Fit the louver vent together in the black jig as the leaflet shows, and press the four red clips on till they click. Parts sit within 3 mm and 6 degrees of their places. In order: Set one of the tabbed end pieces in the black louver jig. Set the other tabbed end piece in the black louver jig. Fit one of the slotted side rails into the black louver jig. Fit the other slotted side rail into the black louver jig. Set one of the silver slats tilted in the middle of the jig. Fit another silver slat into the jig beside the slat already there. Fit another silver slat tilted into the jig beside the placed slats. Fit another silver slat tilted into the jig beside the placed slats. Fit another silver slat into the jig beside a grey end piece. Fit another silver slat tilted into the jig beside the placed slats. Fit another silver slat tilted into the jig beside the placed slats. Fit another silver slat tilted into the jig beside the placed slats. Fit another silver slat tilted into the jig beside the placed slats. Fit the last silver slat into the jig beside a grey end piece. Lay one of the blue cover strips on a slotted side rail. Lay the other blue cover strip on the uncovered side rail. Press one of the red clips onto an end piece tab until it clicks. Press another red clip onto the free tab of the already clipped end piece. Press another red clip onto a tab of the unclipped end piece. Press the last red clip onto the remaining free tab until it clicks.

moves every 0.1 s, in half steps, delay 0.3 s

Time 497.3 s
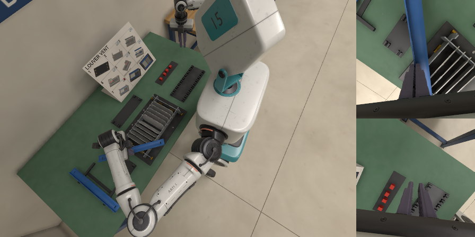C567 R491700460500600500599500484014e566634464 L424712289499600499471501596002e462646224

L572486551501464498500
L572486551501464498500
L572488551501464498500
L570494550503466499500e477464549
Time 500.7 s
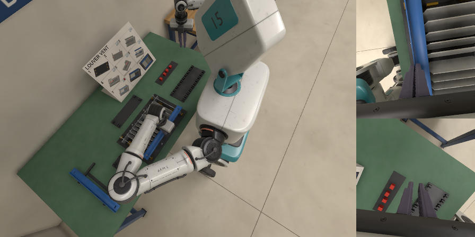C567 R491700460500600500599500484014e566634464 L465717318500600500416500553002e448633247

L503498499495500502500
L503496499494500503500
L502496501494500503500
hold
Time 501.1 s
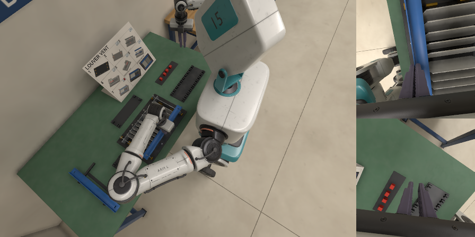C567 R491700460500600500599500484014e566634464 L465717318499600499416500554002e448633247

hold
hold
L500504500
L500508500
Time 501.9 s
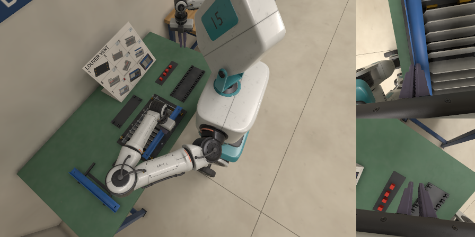C567 R491700460500600500599500484014e566634464 L465717318498600495415501553002e447631251

L500514500
L500510500
L500504500
hold
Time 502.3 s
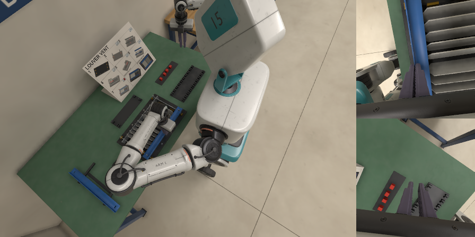C567 R491700460500600500599500484014e566634464 L465721318497600495416501554002e445633252

hold
L500500500500500500512
hold
hold
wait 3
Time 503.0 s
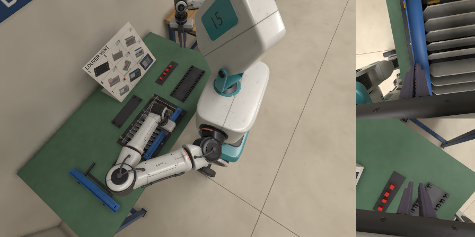C567 R491700460500600500599500484014e566634464 L465722318498600495415501553002e445634252

hold
hold
L500480500
L502460501
L502452501
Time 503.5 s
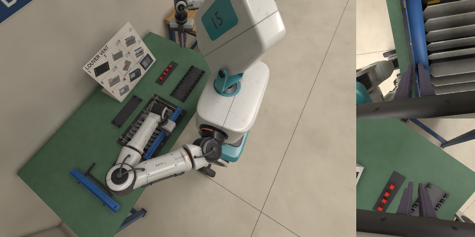C567 R491700460500600500599500484014e566634464 L465722318498600495415501553014e445634252

L501456503e513474498
L501474503
hold
hold
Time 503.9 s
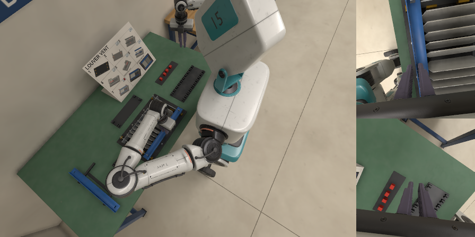C567 R491700460500600500599500484014e566634464 L465714318497600496415500553014e447631251

L498500499
B500500499
L500500500 B500500491
B500500476
B500500460
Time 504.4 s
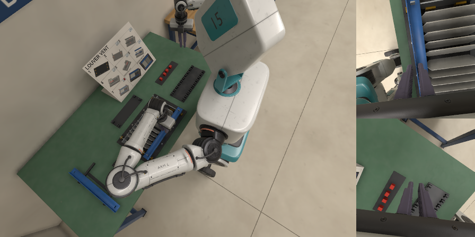C567 R491700460500600500599500484014e566634464 L465712318498600495415501553014e448629251

R504502502 L501500503499502502500 B500500448
R504500502 B500500439
L502500501500500500500 B500500434
B500500434
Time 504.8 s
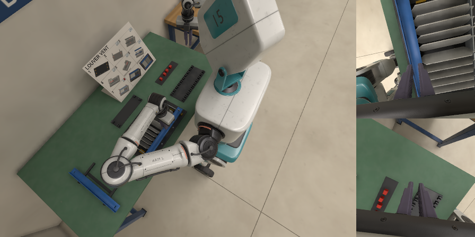C567 R503700465500600500597500475014e575634463 L465712326497600495421501561014e443629258

R500500500 B500500439
B500500449
B500500462
R498500499 L498500499 B500500477
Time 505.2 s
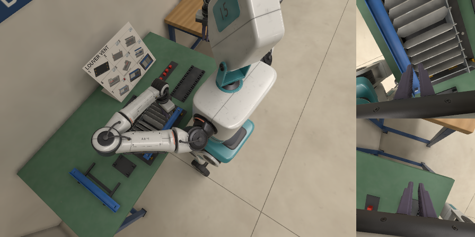C567 R531700472500600500590500457014e601634455 L466712344496600496435500576014e431628281

B500500491
R496500498 L498500499
hold
hold
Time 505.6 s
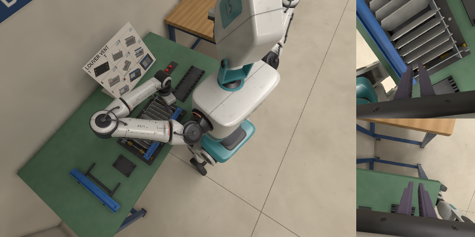C567 R546700473500600500585500448014e616635448 L468712352496600496443501582014e426628296

hold
L487500486500504500504
L472502468500510500500
L452504446500516500500
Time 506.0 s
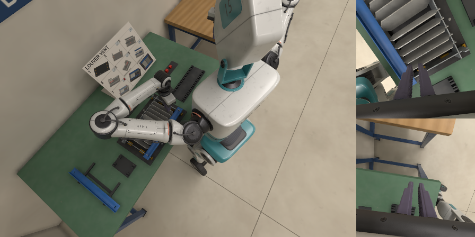C567 R545700473500600500585500448014e616634448 L468712352496600496443500582014e426628296

L436504430500520500500
L430504425498522499500
L429504422498524499500
L429504422500524500500
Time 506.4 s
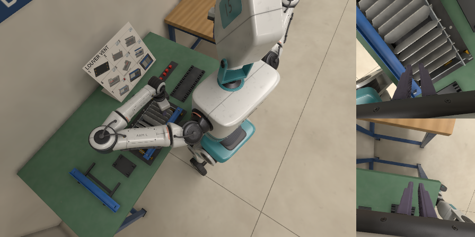C567 R545700473500600500585500448014e616634448 L460712343496600497450500587018e425633284

L429504422499522502500
L427504421497522501500
L427504421497524501500
L427504421497524501500e557560447
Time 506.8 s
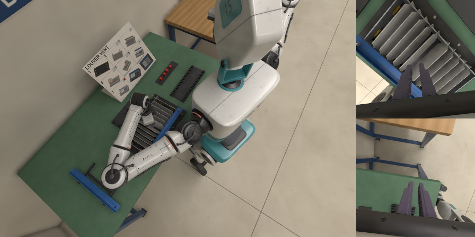C567 R545700473500600500585500448014e616634448 L444713326497600499467500594018e433650256

L427504421497524501500e550552464
L429506422498524499500e545528468
L429506422498524499500e540500469
L428504419497524501500e531488476
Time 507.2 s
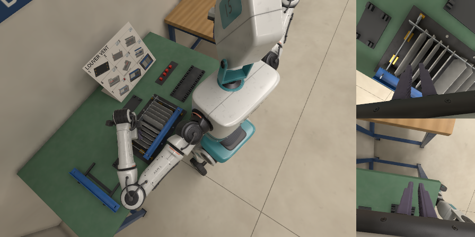C567 R545700473500600500585500448014e616635448 L428714309497600499484500599018e447664240

L427502421499522502500e523480483
L424502422499522502500e517482486
L424502422499524502500e508490493
L426504423499524502500e500496500
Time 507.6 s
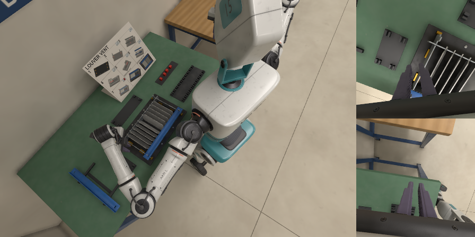C567 R545700473500600500585500448014e616634448 L413715292499600500502501600018e456667234

L426504423497524501500e490496506
L426504423497524501500
L426504423499524502500
L426502423499524502500
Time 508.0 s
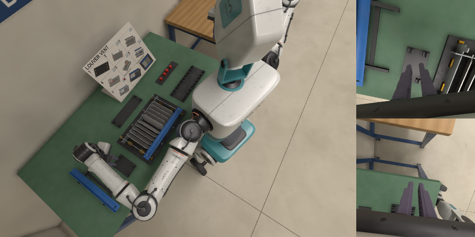C567 R545700473500600500585500448014e616634448 L397716275499600500520500598018e458665232

L426502423499524502500
L425506424499522502500
L429510426497522501500
L438516438497520501500
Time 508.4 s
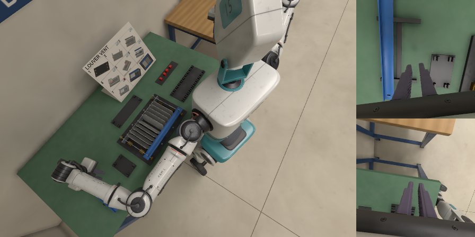C567 R545700473500600500585500448014e616634448 L381717257500600500537500593018e453662235

L451524452499516502500
L470530472
L485532490496502503500
L494520499
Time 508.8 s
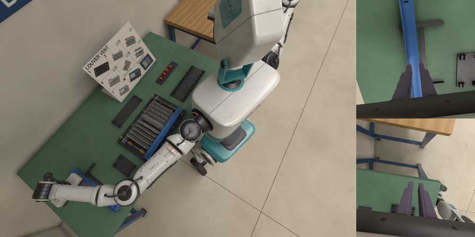C567 R545700473500600500585500448014e616634448 L368720242501600501551499586018e443657243

hold
L497500501
hold
L497502501
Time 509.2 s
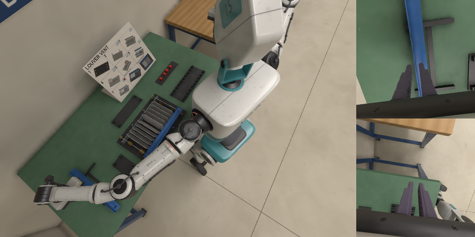C567 R545700473500600500585500448014e616634448 L365726240500600500553500585018e440657247

L497512501502502501500
L496524500
L498530499
L499528502
L500518500
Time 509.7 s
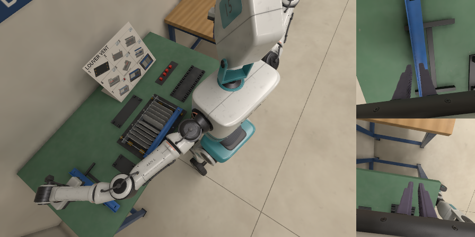C567 R545700473500600500585500448014e616634448 L364727240500600500554500584018e439657247

hold
hold
L500498500500500500482
hold
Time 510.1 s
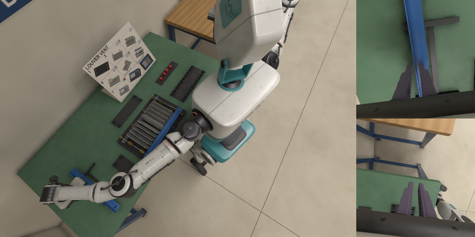C567 R545700473500600500585500448014e616634448 L364733240500600500554500584018e439657248

hold
hold
hold
hold
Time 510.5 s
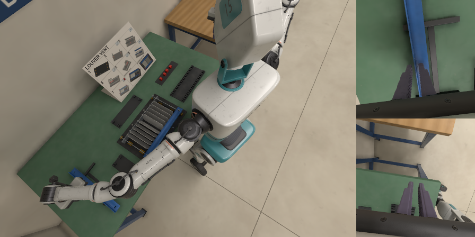C567 R545700473500600500585500448014e616634448 L364732240500600500554500584006e439657248

L503482504500502500500
L507462513500506500500
L521452541500518500500
L533450568500528500500e533510470
L541462582501534498500e530516475
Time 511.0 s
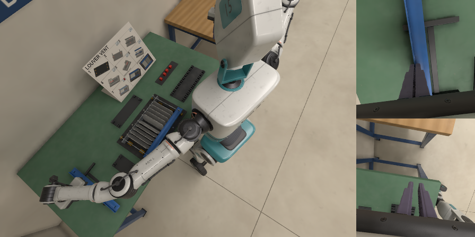C567 R545700473500600500585500448014e616634448 L364731240500600500554500584002e439657248

L545478589501536498500
L546486594501538498500
L546488594501538498500
L547488592502538496500
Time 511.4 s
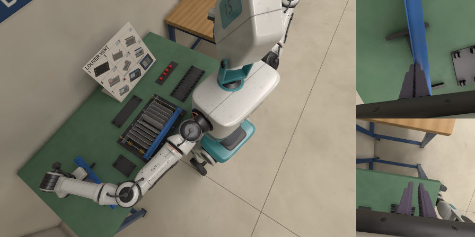C567 R545700473500600500585500448014e616634448 L371721253499600500569501572002e445659241

L547488592502538496500
L546488594501538498500
L546488594501538498500
L545488591501538498500
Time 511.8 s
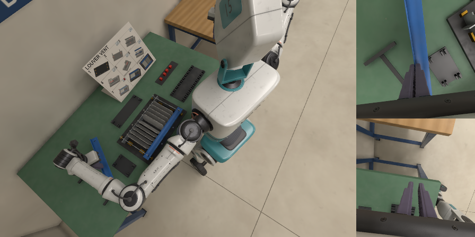C567 R545700473500600500585500448014e616634448 L381718273499600499587501549002e448659239

L545486591501538498500
L545486591501538498500
L545488591501538498500
L545488593501538498500
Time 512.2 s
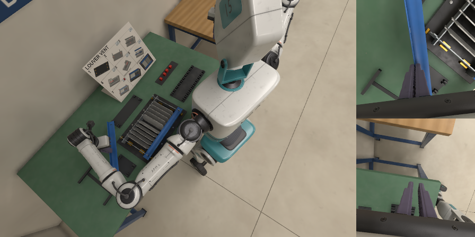C567 R545700473500600500585500448014e616634448 L391716293499600499598501522002e445658242

L545486593501538498500
L545486591501538498500
Re500500500 L544486590500538500500e466476554
L544488590500538500500
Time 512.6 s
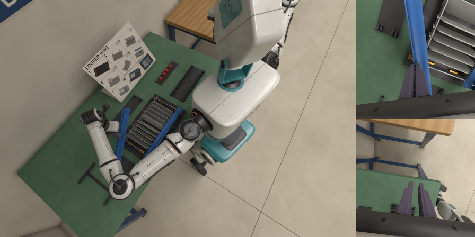C567 R545700473500600500585500448014e616634448 L401713314499600499600501493002e438655249

L543492588501536498500
L540508577501532498500
L530520562503526499500
L518530537503514499500
